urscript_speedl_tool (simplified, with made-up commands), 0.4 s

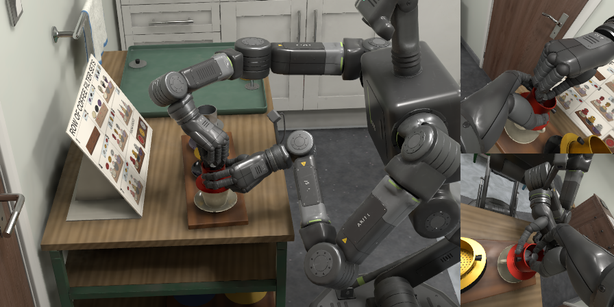R -63 955 1386, 0 100 1, 91 1 -42, 5, tips 14 31 124, 16 59 125, 6 44 72, -10 40 64, -21 39 58. L -62 980 1385, -80 41 44, 49 0 87, 51, tips 15 -15 124, 24 -80 126, 7 -81 126, -10 -43 56, -22 -42 51. Base. Camera 1099, -1 56 83, 100 2 0

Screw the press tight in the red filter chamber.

right: speedl(in_tool([0.002, -0.002, 0.000, 0.01, -0.01, 2.02]), a=5)
right: rq_move(255)
right: set_thumb([0.000, 0.003, 0.000])
right: set_index([0.000, -0.003, -0.001])
right: set_middle([0.000, 0.001, -0.006])
right: set_ring([0.000, 0.000, -0.007])
right: set_little([0.002, 0.003, -0.004])
left: speedl(in_tool([0.001, 0.002, 0.001, 0.00, 0.00, 0.00]), a=5)
left: rq_move(160)
left: set_thumb([0.000, 0.000, 0.000])
left: set_index([0.000, 0.000, 0.000])
left: set_middle([0.000, 0.000, 0.000])
left: set_ring([0.000, 0.000, 0.000])
left: set_little([0.000, 0.000, 0.000])
set_base([0.000, 0.000, 0.000])
